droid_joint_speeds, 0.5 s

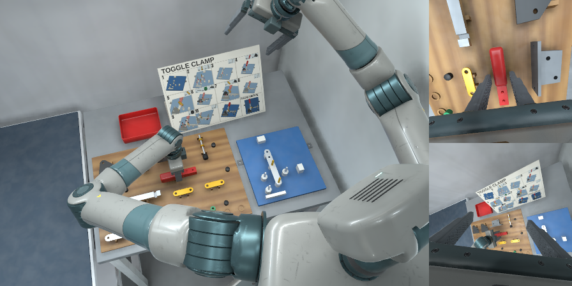R joints 84 -10 -49 70 62 -97 72, 683 221 557, 23 43 -87, -2 -89 -45, 128. L joints 23 58 -48 97 57 -76 144, 479 448 33, -1 0 -100, 92 39 -1, 44. Torso joints 929. Camera -100 211 1292, 50 8 -86, 13 -99 -1

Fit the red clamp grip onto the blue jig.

[0.00, 0.00, 0.00, 0.00, 0.00, 0.00, 0.00, 0.00, 0.00, -0.01, -0.01, -0.02, 0.00, 0.01, -0.01, 0.97, 0.000]
